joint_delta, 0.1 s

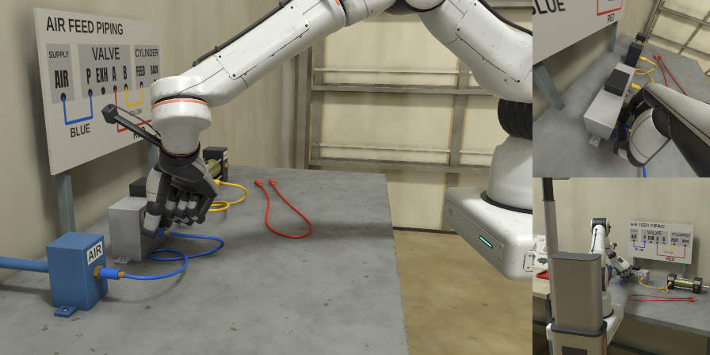R joints -13 48 75 -59 74 124, 771 32 892, 34 5 -94, -24 -96 -14, 2, tips 21 50 153, 26 83 156, 9 64 89, -14 61 80, -31 59 72. Torso joints 543. Camera 588 891 1232, -2 -97 -26, -100 2 1

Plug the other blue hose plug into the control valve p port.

R500501499500500498507t500494500i499507500m500499502r500499502l500499502
